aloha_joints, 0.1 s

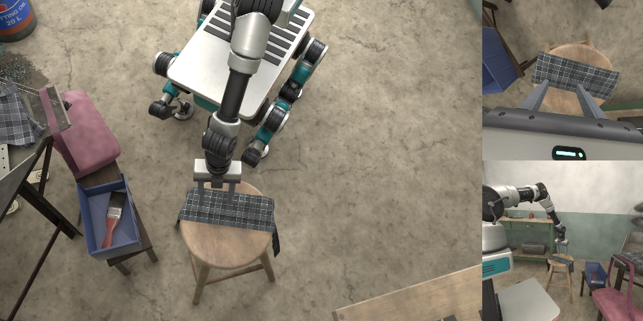R joints -30 66 -15 79 29 26 -27, 610 225 209, 19 8 -98, -46 89 -2, 72. Torso joints 7. Camera 1004 436 1525, -37 -14 -92, -48 88 6
[-0.528, 1.153, -0.254, 1.383, 0.509, 0.458, -0.471, 0.56, 0.007]

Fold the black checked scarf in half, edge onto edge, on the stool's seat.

[-0.409, 1.213, -0.256, 1.311, 0.511, 0.466, -0.532, 0.82, 0.007]
